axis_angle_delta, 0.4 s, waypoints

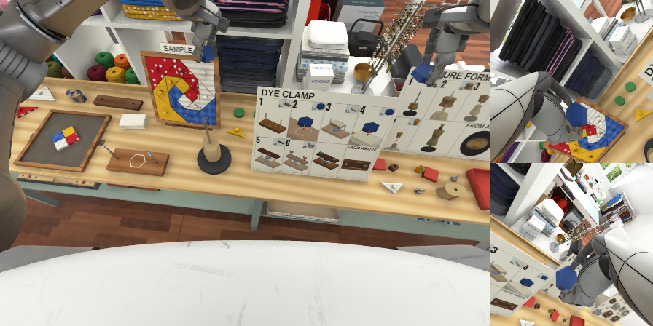R 508 -393 1261, -7 -24 -97, 96 -26 0, 28, tips 13 19 134, 16 78 136, 7 48 68, -11 47 60. L 641 100 1215, 9 25 -97, -94 34 0, 28, tips 13 -19 134, 16 -78 135, 7 -48 67, -11 -47 60. Base. Head 0 62. Camera 122 -4 1570, 47 0 -89, 0 -100 0

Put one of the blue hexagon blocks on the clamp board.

right position: -0.1 0.1 0.1; rotation: -0.62 -0.79 0.01 0.1; gripper: 1.3; thumb: 0.3 1.0 -0.1; index: 0.1 -1.1 -0.2; middle: 0.0 0.0 0.0; ring: 0.0 0.0 0.0
left position: -0.1 0.1 0.0; rotation: -0.61 -0.79 -0.10 0.1; gripper: 1.3; thumb: 0.0 -1.1 -0.2; index: 0.1 1.0 -0.2; middle: 0.0 0.0 0.0; ring: 0.0 0.1 0.0
base: -1.4 11.8 -1.6
head: 0.0 -0.1
